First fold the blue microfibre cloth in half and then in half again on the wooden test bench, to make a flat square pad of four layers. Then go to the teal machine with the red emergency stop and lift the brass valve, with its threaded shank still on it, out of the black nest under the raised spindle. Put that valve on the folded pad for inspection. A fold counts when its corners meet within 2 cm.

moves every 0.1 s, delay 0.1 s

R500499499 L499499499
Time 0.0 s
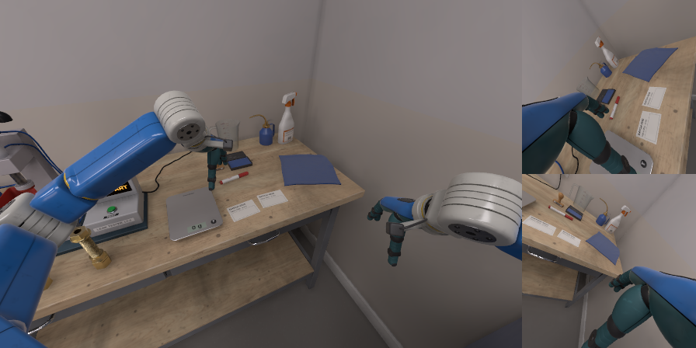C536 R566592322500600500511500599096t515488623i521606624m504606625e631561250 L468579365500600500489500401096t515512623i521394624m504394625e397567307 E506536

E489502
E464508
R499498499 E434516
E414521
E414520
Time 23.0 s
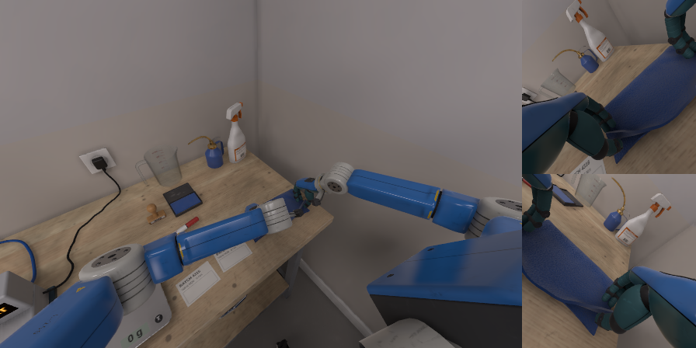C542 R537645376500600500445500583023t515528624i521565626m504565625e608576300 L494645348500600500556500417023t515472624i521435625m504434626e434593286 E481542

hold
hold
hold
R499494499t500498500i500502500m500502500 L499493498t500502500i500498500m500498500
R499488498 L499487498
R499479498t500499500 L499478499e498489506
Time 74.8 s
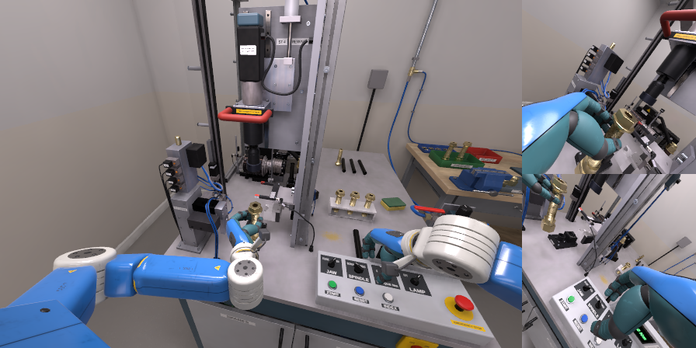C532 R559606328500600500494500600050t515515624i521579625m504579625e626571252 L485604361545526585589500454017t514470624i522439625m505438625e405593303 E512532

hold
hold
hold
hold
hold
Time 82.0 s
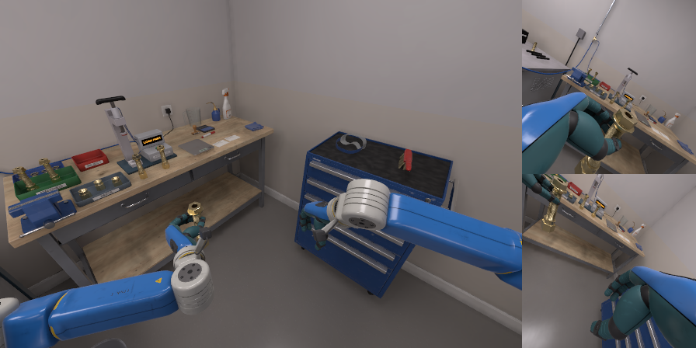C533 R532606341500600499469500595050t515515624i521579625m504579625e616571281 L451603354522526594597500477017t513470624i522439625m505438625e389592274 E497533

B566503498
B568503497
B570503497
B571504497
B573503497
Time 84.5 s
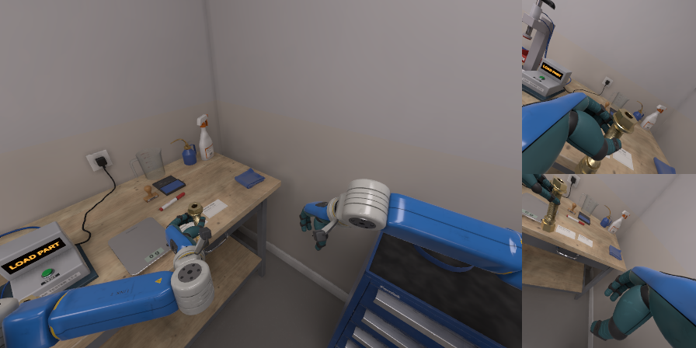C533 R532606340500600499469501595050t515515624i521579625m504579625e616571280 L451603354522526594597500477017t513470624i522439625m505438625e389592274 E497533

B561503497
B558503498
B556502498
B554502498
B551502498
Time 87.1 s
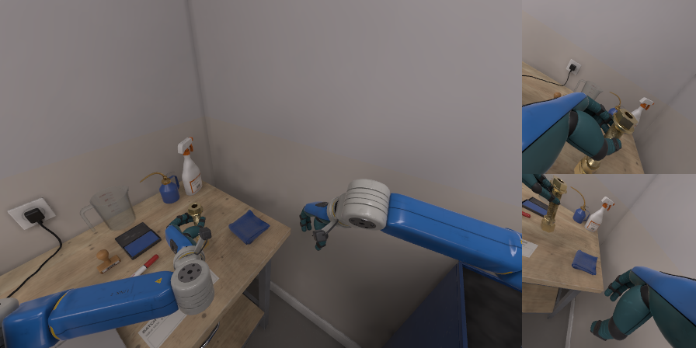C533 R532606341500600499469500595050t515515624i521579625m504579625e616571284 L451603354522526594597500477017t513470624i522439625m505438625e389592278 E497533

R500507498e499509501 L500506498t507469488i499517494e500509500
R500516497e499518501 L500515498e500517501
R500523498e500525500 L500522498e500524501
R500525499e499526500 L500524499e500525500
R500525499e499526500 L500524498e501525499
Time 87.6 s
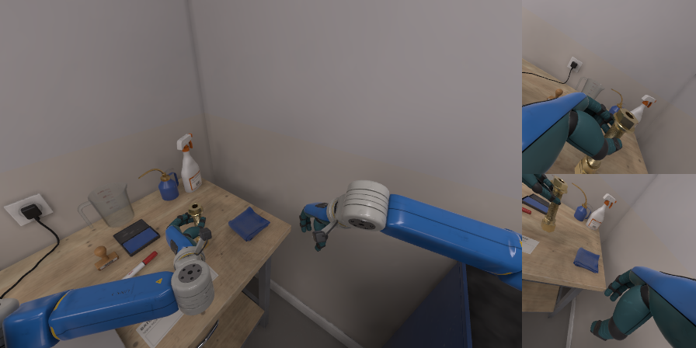C533 R532606341500600499469500595050t515515624i521579625m504579625e616571284 L451604354522526594597500477017t514471624i524439626m505438625e389593278 E497533

R500520498e499523501 L500519498e500522500
R500511498e500516501 L500510498e500516502
L500502498
hold
hold
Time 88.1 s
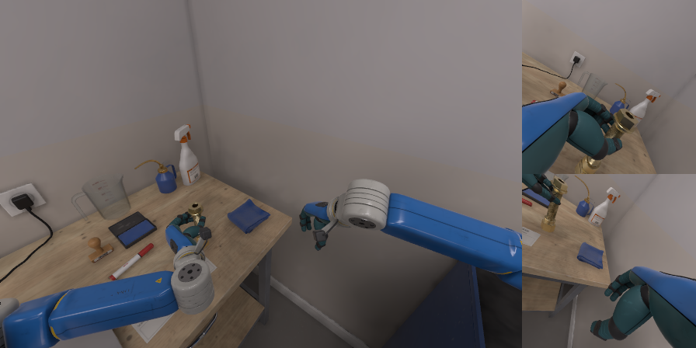C533 R532606341500600499469500595050t515515624i521579625m504579625e616571284 L451603354522526594597500477017t514471624i525439626m506438625e389592278 E497533

hold
hold
hold
Le503515491
Le508529481
Le512537474
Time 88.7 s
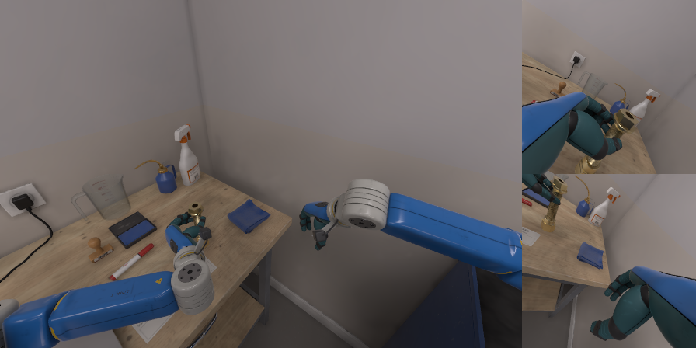C533 R532606341500600499469501595050t515515624i521579625m504579625e616571284 L451603354522526594597500477017t514471624i525439626m506438625e389594277 E497533

Le516537473
Le519537472
Le523536472
Le527535471
Le530533471
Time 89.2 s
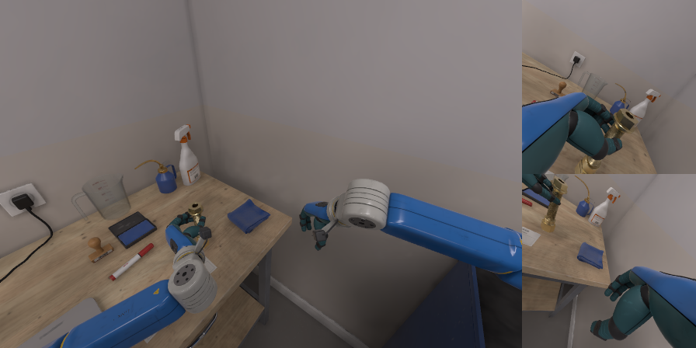C533 R532606341500600499469500595050t515515624i521579625m504579625e616571284 L451603354522526594597500477017t514471624i525439626m506438625e397612263 E497533

Le534530471
Le537528472
Le541526472
Le544523473
L499498499500500501500
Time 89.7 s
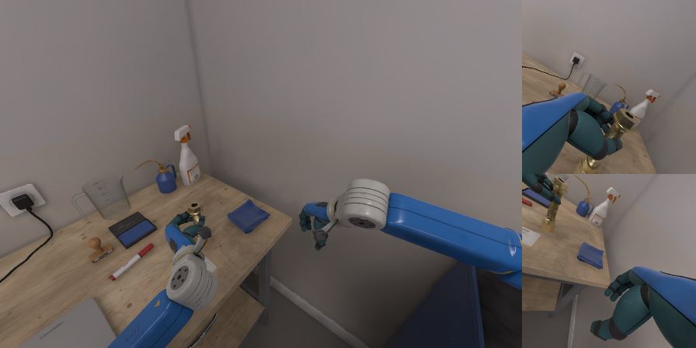C533 R532606341500600499469500595050t515515624i521579625m504579625e616571284 L451603354522526594597500477017t514471624i525439626m506438625e411626251 E497533

hold
L498495498501500500500
hold
hold
hold
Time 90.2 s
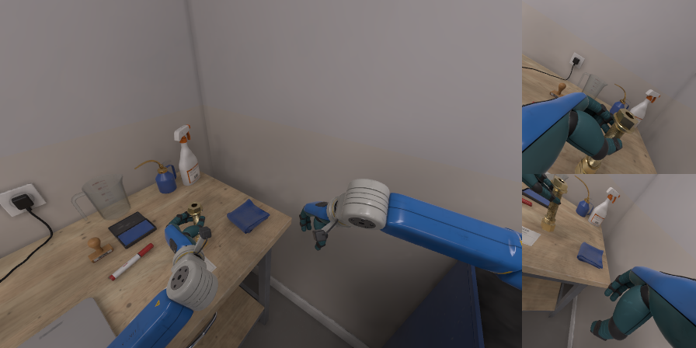C533 R532606341500600499469500595050t515515624i521579625m504579625e615571284 L451603354521526594597501477017t514471624i525439626m506438625e410625251 E497533

hold
hold
R498495498e499497501 L499493499e501496501
R498488498e499491501 L499487499t506468486e501490501
R499480498e500482500 L499479498e500482501
R500474498e500477501 L499472497e500478502
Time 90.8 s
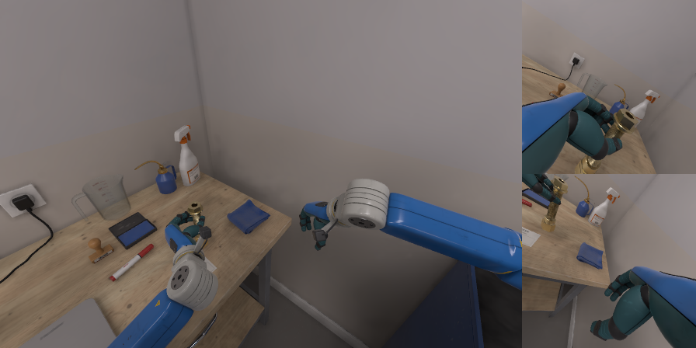C533 R532606341500600499469501595050t515515624i521579625m504579625e616571284 L451603354522526594597501477017t514471624i525439626m506438625e411626251 E497533

R500470498e499475502 L500468497e501476503
R500471498e499476502 L500470498e501476503
R500474498e499477501 L500473499e500476502
R500476498e500477501 L500475499e500477501
R499477498e499478500 L500476498e500478500
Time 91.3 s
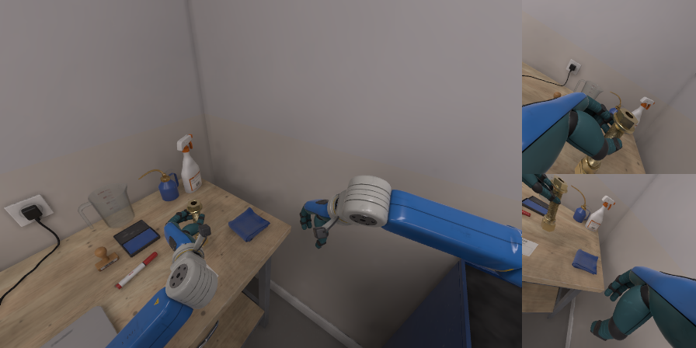C533 R532604341500600499469500595050t515515624i521579625m504579625e616570285 L451601354522526594597501477017t515471624i525439626m506438625e411625252 E497533

R499476498e499478501 L500475497e500477500
R500476498e499478501 L499475497e500477500
R500477498e500479500 L499476498e500477500
R500482498e500481499 L500481498e499477498
R500490498e499488499 L500489498e499485498
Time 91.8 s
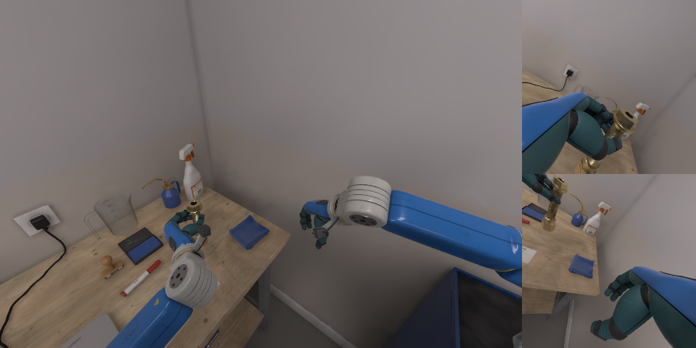C533 R532604341500600499469500595050t515515624i521579625m504579625e616570284 L451601354522526594597501477017t514471624i525439626m506438625e411625252 E497533

R500496499
hold
hold
hold
hold
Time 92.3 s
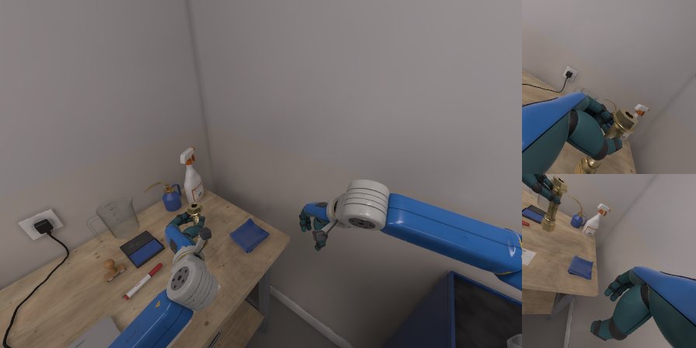C533 R532606341500600499469501595050t515515624i521579625m504579625e616571284 L451603354522526594597501477017t515471624i525439626m506438625e411626251 E497533

L500496501500503500500
L501496504500507500500t507468487i496517493
L502495509499512501500
L502495513499517501500
L502494516499519501500e469481507
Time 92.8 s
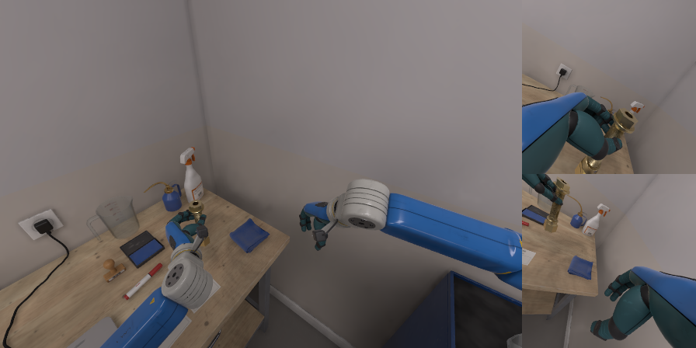C533 R532606341500600499469500595050t515515624i521579625m504579625e616571284 L452603357530527592595501469017t515471624i523439626m505438625e408624251 E497533

L502495516499520501500
L503495517499520502500
L503495517499520502500
L503494517498520502500
L503494517498520501500t505468487i498518493e471467516
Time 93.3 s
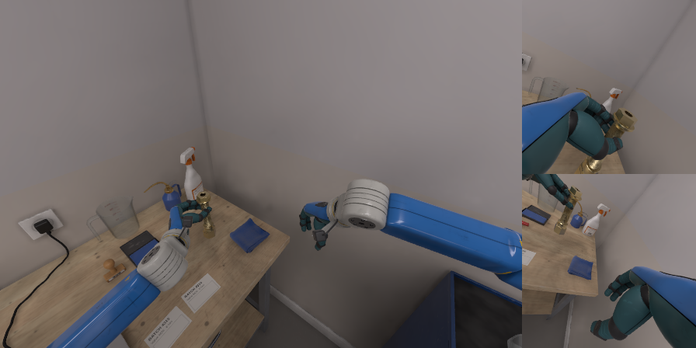C533 R532606341500600499469500595050t515515624i521579625m504579625e616571284 L455602365557530576580502440017t516471624i523439626m505438625e394614255 E497533

L503494517499520501500e472463518
L503495517499520501500
L504494518499521501500
L504494518498521501500
L504494518498520502500
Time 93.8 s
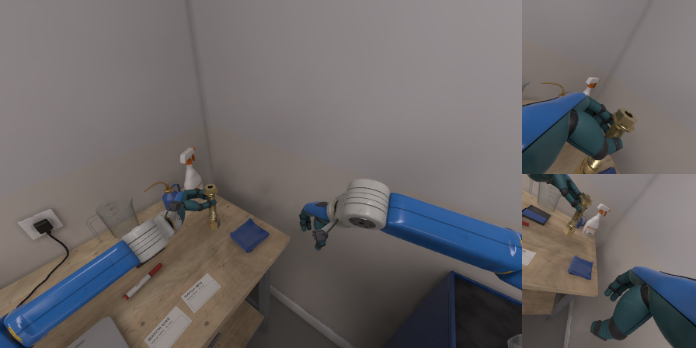C533 R532606341500600499469500595050t515515624i521579625m504579625e616571284 L458601374579533552554502416017t515471624i524439626m505438625e382597263 E497533

L504494518498519502500
L503494515499517501500
L503494513499514501500
L502495512499512501500
L502494513500512501500
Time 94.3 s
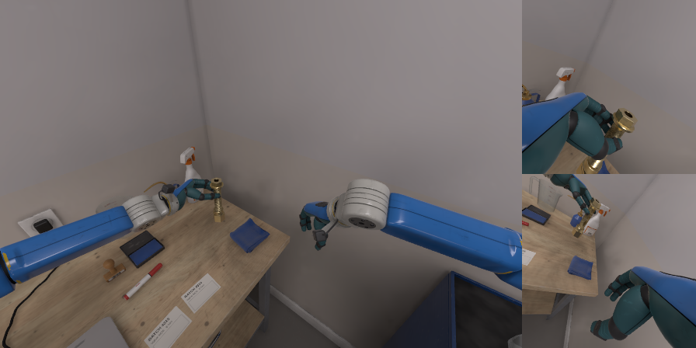C533 R532606341500600499469500595050t515515624i521579625m504579625e616571284 L461600381590536524526500403017t515471624i524439626m505438625e378570278 E497533

L500493514500513501500
L502493514499514502500e532452534
L503492515499516502500
L506494515499518502500
L505494512499515502500
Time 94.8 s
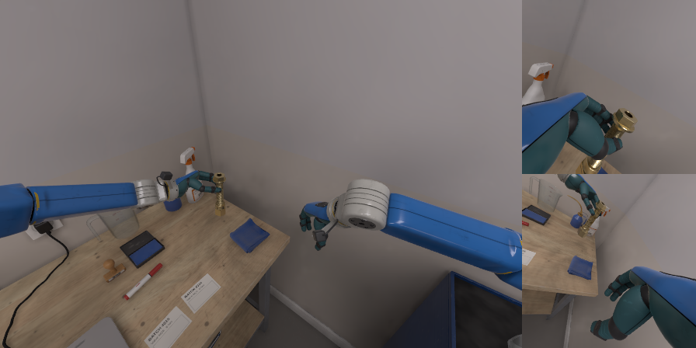C533 R532606341500600499469500595050t515515624i521579625m504579625e616571284 L462599388593537503503499400017t515471624i524439626m505438625e390545294 E497533

L504495508499510502500
L502495502t504468487m500513494
hold
hold
hold
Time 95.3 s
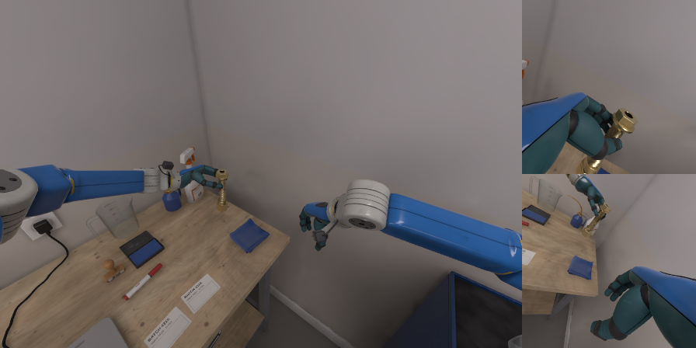C533 R532606340500600499469501595050t515515624i521579625m504579625e616571283 L463598391591539488488498401017t514471624i524439626m506438625e399544301 E497533

hold
hold
hold
L501497498
hold
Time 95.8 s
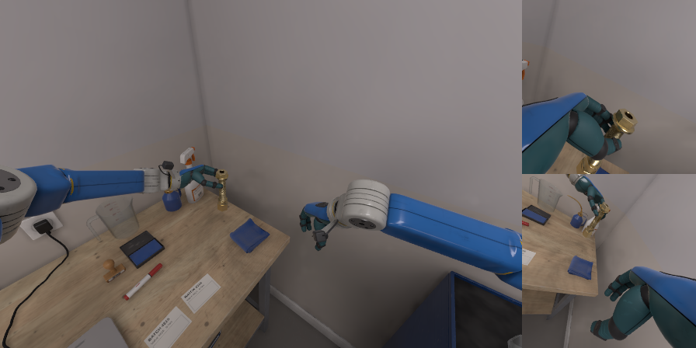C533 R532606340500600499469501595050t515515624i521579625m504579625e616571284 L463598392591539488488498401017t514470624i524439626m506438625e400544301 E497533

hold
hold
L500497497500498499500
L500497496500494499500t507468487m499515493
L500498495500489498500
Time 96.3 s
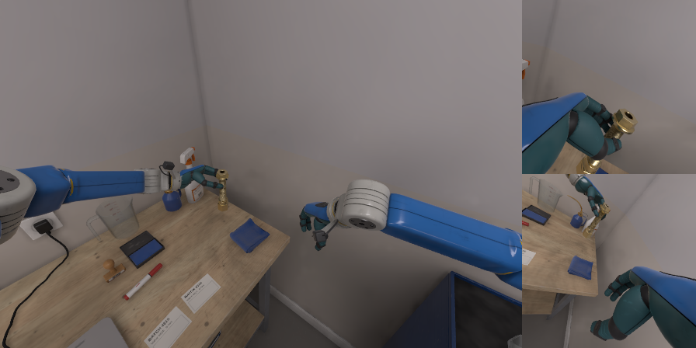C533 R532606340500600499469500595050t515515624i521579625m504579625e616571284 L464598392592538490490498401017t514470624i524439626m506438625e399544301 E497533

L500498494500485497500
L500499494499483496500
L501498494499483496500
L501498495499485497500
L503498495500488498500
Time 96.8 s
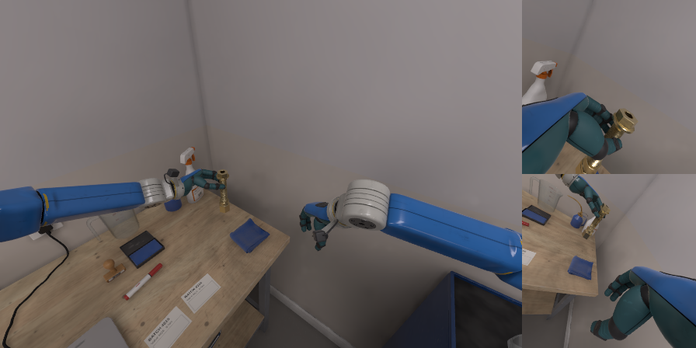C533 R532606340500600499469500595050t515515624i521579625m504579625e616571284 L464599391593534514516496401017t514471624i524439626m505438625e389549294 E497533

L504497495500490498500
L502496495500490498500e496562481
L500495496500490499500e502562481
L499494497500493503500
L501492499501500509500
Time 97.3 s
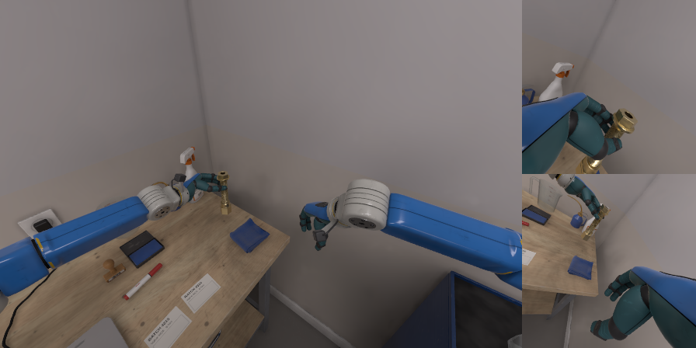C533 R532606340500600499469501595050t515515624i521579625m504579625e616571284 L464600390590533529533494406017t514471624i524439626m505438625e384575284 E497533

L504492500501506512500
L504494500500509514500
L504496499500510512500
L502496498500509507500e506457515
L498496499500507503500i496518492m500514494
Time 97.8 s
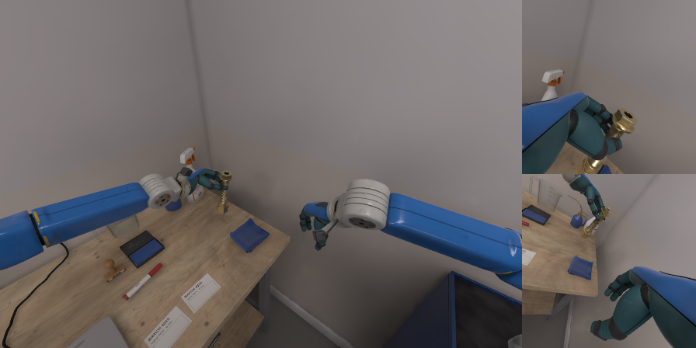C533 R532606340500600499469500595050t515515624i521579625m504579625e616571284 L466600391584550520522500403017t514471624i524439626m505438625e385563288 E497533

R500498497 L498496500500506501500e505489506
L501496500500508499500e505517503
L503498499499511496500
L502499500499514493500
L499499501499515492500
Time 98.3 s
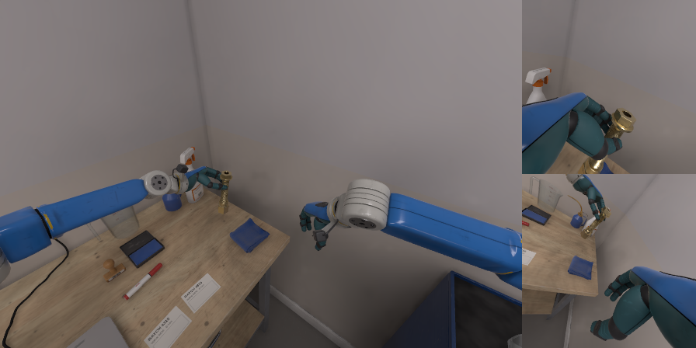C533 R532606340500600499469500595050t515515624i521579625m504579625e616571284 L466600391587549507508499400017t514471624i522439625m505438625e387563291 E497533

L500499500499515492500
L501498499500512494500
L502498498500508496500
hold
L500496498500501499500
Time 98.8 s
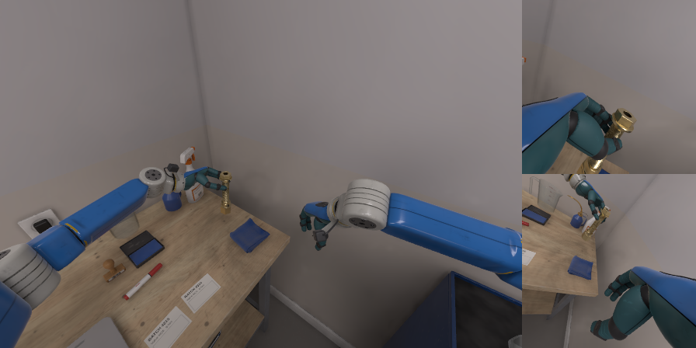C533 R532606340500600499469501595050t515515624i521579625m504579625e616571284 L466600391591539488488498401017t514471624i522439625m505438625e396578293 E497533

L500496498
hold
hold
R500499498 L500498498t505468487
R500503498e499505501 L500501497e503505502
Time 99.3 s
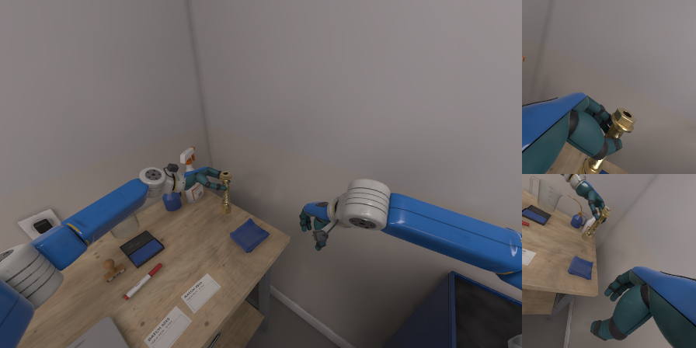C533 R532606340500600499469500595050t515515624i521579625m504579625e616571284 L466600391591539488488498401017t514471624i522439625m505438625e396579293 E497533

R500510498e499512501 L500508497e503512502
R500518498e499519501 L500517497e503519502
R500524498e499524500 L500523498e504523502
R500523498e499523500 L500522499e504523502
R500521498e499522500 L500519499e503521502
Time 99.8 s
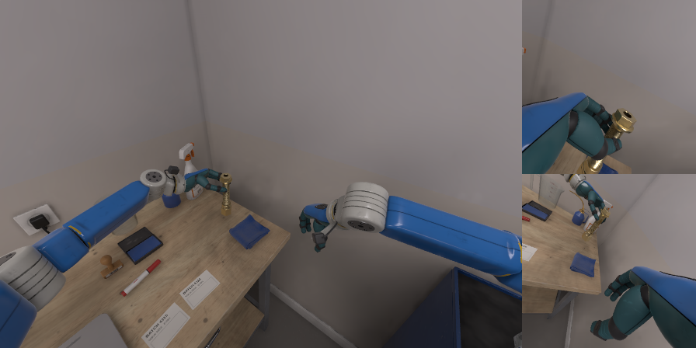C533 R532608340500600499469501595050t515515624i521579625m504579625e616571284 L467602391591539488488498401017t514471624i522439625m505438625e397579293 E497533

R501517498e499520501 L499515498e501519502
R501519498e499522501 L499517497e501520502
R500518498e499522501 L500517497e502521502
R500519498e499521501 L500517498e502521502
R500519498e499522501 L500517498e502521502
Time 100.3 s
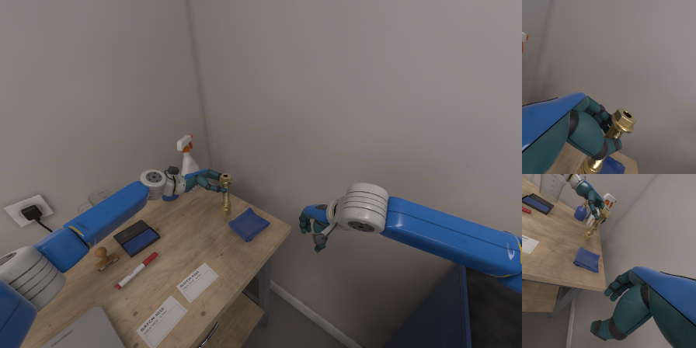C533 R532608340500600499469500595050t515515624i521579625m504579625e616571283 L466602391591539488488498401017t514471624i522439625m505438625e397579293 E497533

R500519498e499522501 L500517498e502520502
R500517498e499521502 L500516498e502519502
R500511498e499517503 L500510498e500516502
R500504498
hold
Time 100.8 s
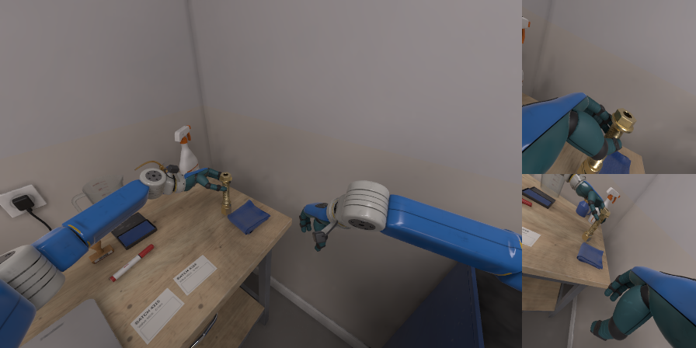C533 R532606340500600499469500595050t515515624i521579625m504579625e616570284 L466601391591539488488498401017t514471624i522439625m505438625e397579293 E497533

hold
hold
Lt504469487i499518493m500514493
hold
L500500498
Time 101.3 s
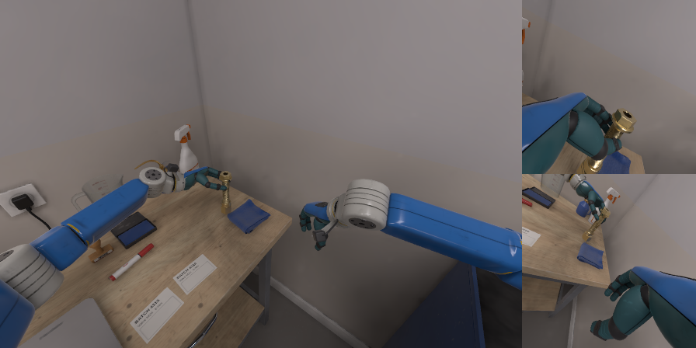C533 R532606340500600499469500595050t515515624i521579625m504579625e616571284 L466600392591539488488498401017t513471624i523439625m505438625e396579293 E497533

L501503498
L502507498501500501500
L503509499501500503500
L505508499500500505500
L508506499500501507500
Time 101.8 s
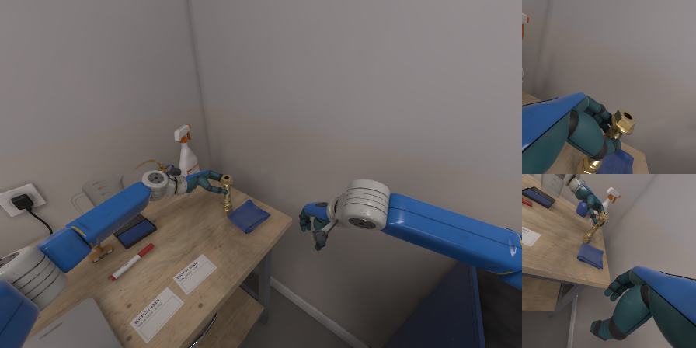C533 R532606340500600499469500595050t515515624i521579625m504579625e616571284 L467605392590541488488498401017t512470624i523439625m505438625e397581293 E497533

L512502498500501510500
L516500498500501513500t507469487m500515493
L519497498500501516500
L521498498500501518500
L522499499499501519500
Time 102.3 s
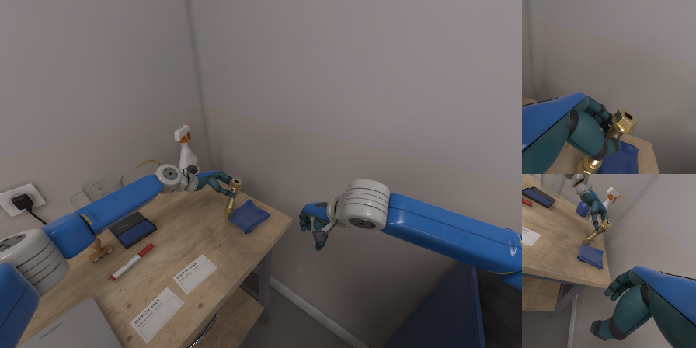C533 R532606340500600499469500595050t515515624i521579625m504579625e616571284 L474607392580558486486495401017t513471624i523439625m506438625e399574297 E497533

L522501499499501519500e517467518
L521502499499501519500
L520504498500500520500
L519505498500500520500
L519507498500500521500
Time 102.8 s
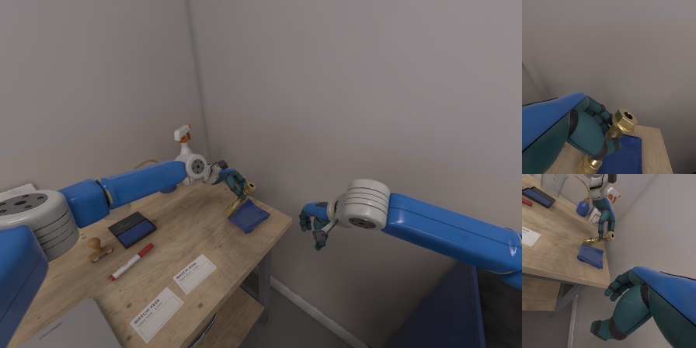C533 R532606340500600499469500595050t515515624i521579625m504579625e616571284 L484611392557581484488489401017t513471624i523439625m506438625e406559305 E497533

L517509499500500521500
L516511498500500521500
L514513498500500520500
L513514499500500520500e540492510
L511515499500500520500e543496509
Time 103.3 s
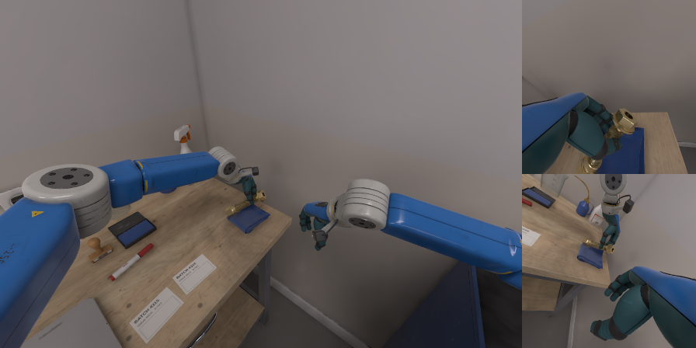C533 R532606340500600499469500595050t515515624i521579625m504579625e615571284 L491618392526595484492486401017t514471624i523439625m506438625e422550311 E497533

L510516498500500520500e545500507
L509516498500499519500e543504503
L507515498500499517500
R499498499 L505514498500500516500
L503514498500500515500
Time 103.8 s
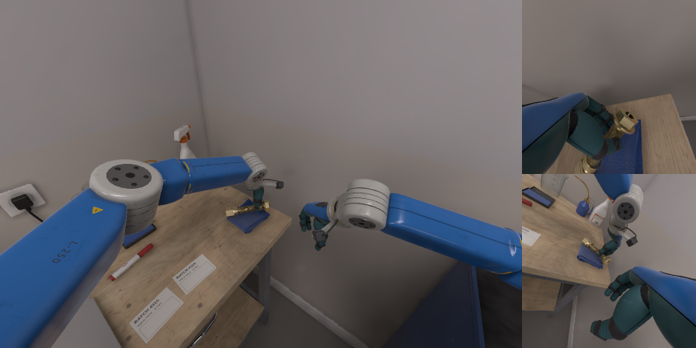C533 R532606340500600499469500595050t515515624i521579625m504579625e615571284 L494627392494598483498483401017t514471624i523439625m506438625e442550314 E497533

L503511498500500513500
L502508498500500510500
L500503498t504466486i497519493m499516493
L499500498501500502500
hold
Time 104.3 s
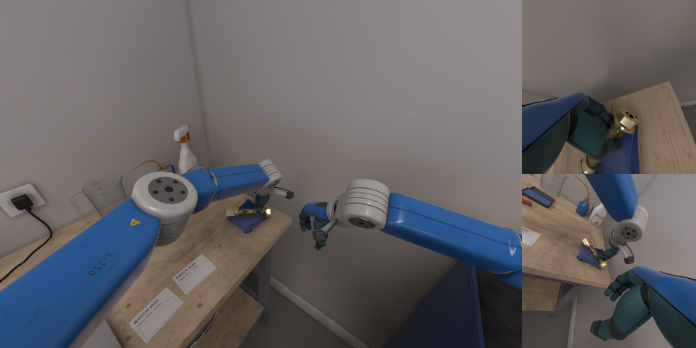C533 R531606341500600499469500595050t515515624i521579625m504579625e615571284 L495632392478596483500483401017t514471624i524439626m505438625e455555313 E497533

hold
L498498498
L498499498t504468488i497518493
Lt503480494i499509497m501507497
Lt501499499i500494499m501494499
Lt501510500i500489499m501487500
